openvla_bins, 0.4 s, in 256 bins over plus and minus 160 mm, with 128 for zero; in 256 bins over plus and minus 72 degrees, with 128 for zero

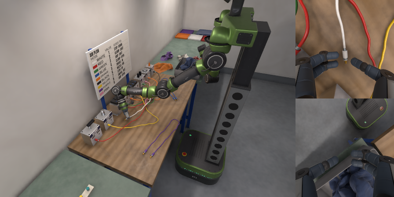R 625 -323 1779, 11 86 49, -86 33 -39, 27, tips 0 -22 129, 12 21 131, -12 21 130. L -164 142 1335, 15 72 67, 37 59 -72, 26, tips 0 22 129, 12 -21 131, -12 -21 130. Base. Camera 969, -3 -78 -62

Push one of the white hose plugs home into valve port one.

128 128 128 128 128 128 55 128 128 128 128 128 128 128 128 128 129 146 142 124 116 123 52 128 128 128 128 128 128 128 128 128 128 128 128
